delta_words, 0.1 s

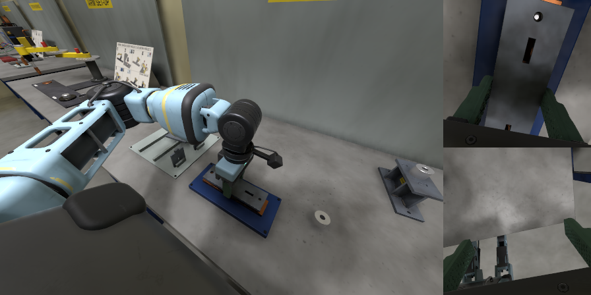R 386 133 -40, 0 100 0, 83 0 -56, 110. L 34 363 243, -1 100 0, -56 -1 -83, 58. Base. Head 34 42. Camera 418, 0 67 74, 100 0 0

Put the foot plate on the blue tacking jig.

R right 0 L down 4 close 10 B500500500
